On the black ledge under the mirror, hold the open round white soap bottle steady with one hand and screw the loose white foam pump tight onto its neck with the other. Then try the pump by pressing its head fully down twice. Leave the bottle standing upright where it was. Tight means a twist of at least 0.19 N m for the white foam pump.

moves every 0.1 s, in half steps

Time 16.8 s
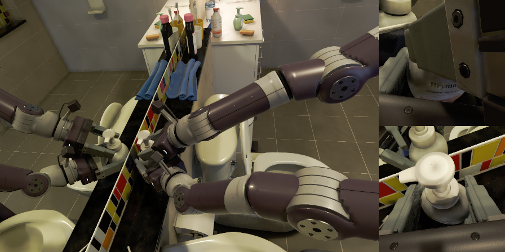C544 R454631367425560528535499594060e563575352 L454642368446523581583500556082e539592296

R498494498498460500500
R498496496500446500500
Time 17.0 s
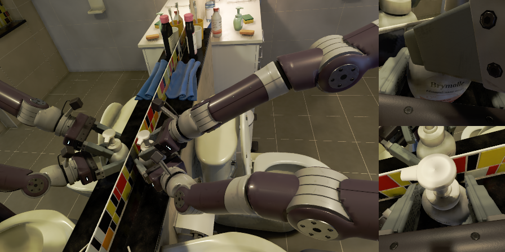C544 R453631367422560515519499598060e563570355 L454642368445523581583500556082e539592296

R498494498500438502500
R500492498500430502500
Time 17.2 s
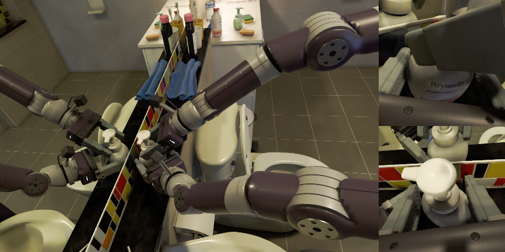C544 R452630367420559498497499600060e558561360 L454642368445523580583500556082e539592296

R505494491498420500500e460474575
R513502489498412498500e480538575
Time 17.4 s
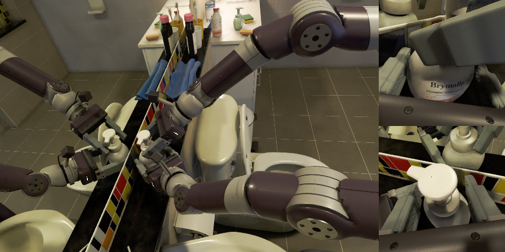C544 R452630366424559474467499595060e554556368 L454642368445523580583500556082e539592296

R515504494500416496500
R512502497500424498496
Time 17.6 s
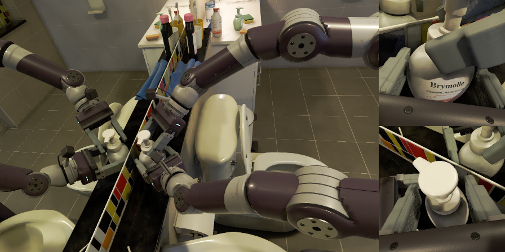C544 R453630365435560453441500581060e552563374 L454642368445524580583500556082e539592296

R514504498500450498500
R514504500500478500481
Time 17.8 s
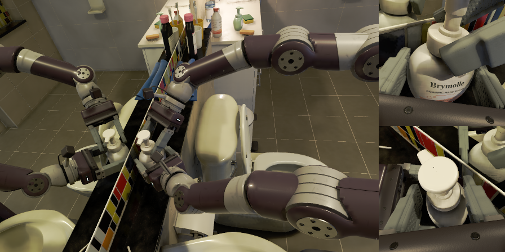C544 R454631366443560444430500571044e550573378 L454642368445523580583500556082e539592296

R506498497
R502500496500504500500
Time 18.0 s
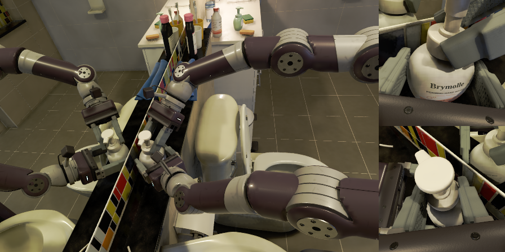C544 R454631366443560444429500571043e550575379 L454642368445523580583501556082e539592296

R498500498500524500500
R496500498498546500492
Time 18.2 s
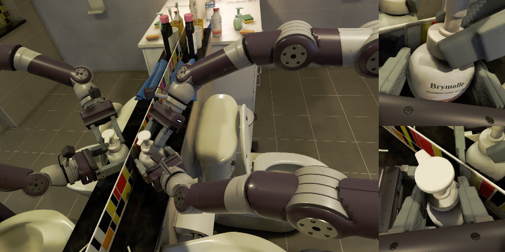C544 R454631366437560450438500578043e551570378 L453642368445523580583500556082e539592296

R496500498500566500500
R496500500500578500500
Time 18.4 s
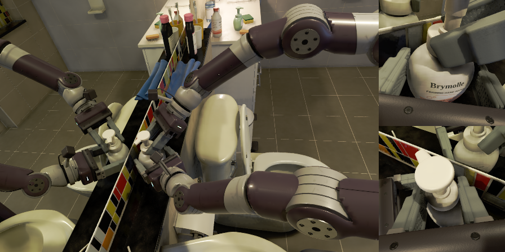C544 R453631366426559468461500592043e553561373 L453642368445523580582500557082e539593296

R500502502500574500500
R502502504502560498500
